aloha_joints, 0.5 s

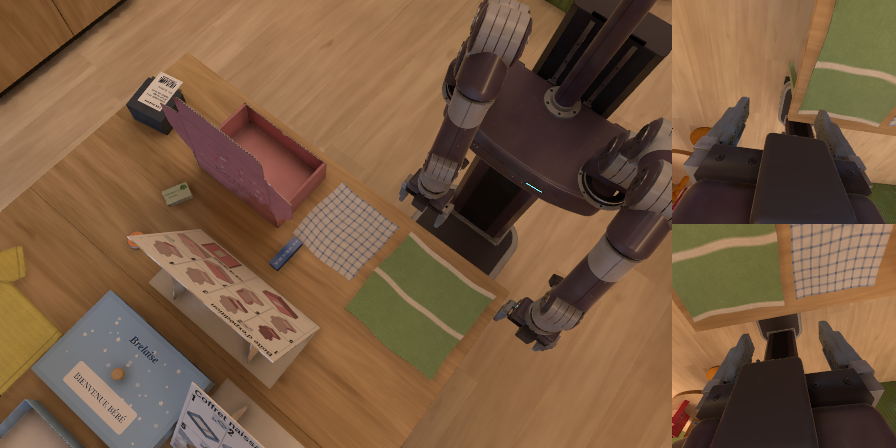R joints -17 13 25 122 0 19 17, 334 -103 198, 0 0 -100, 0 -100 0, 94. L joints 7 25 26 103 0 27 -7, 423 238 178, 0 0 -100, 0 -100 0, 94. Torso joints 805. Base. Camera 878 24 1355, -30 -21 -93, -64 77 4
[0.130, 0.428, 0.447, 1.795, 0.001, 0.472, -0.130, 1.00, -0.297, 0.231, 0.442, 2.131, -0.001, 0.338, 0.298, 1.00, 0.805, 0.000, 0.000, 0.000]

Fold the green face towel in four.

[0.129, 0.427, 0.447, 1.796, 0.000, 0.471, -0.129, 1.00, -0.296, 0.230, 0.442, 2.132, 0.001, 0.337, 0.296, 1.00, 0.805, 0.005, 0.017, -0.007]
